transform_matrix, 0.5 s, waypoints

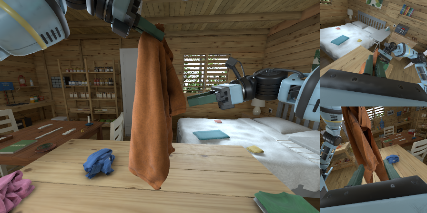R 595 -57 1280, 8 97 -25, 100 -8 0, 56. L 586 46 1463, 44 -82 -37, -88 -47 0, 7. Base. Head 5 12. Camera 216 8 1341, 97 9 -21, 9 -100 0
right matrix: 0.023 0.997 0.079 0.595 0.247 -0.083 0.966 -0.057 0.969 -0.002 -0.248 1.280; gripper: 0.056
left matrix: 0.179 -0.882 0.436 0.586 -0.328 -0.471 -0.819 0.046 0.927 0.004 -0.374 1.463; gripper: 0.007
base: 0.000 0.000 0.000
head: 0.087 0.211

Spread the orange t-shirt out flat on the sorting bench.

right matrix: 0.025 0.996 0.089 0.598 0.237 -0.092 0.967 -0.039 0.971 -0.003 -0.239 1.275
left matrix: 0.179 -0.882 0.436 0.586 -0.329 -0.471 -0.819 0.046 0.927 0.003 -0.374 1.463
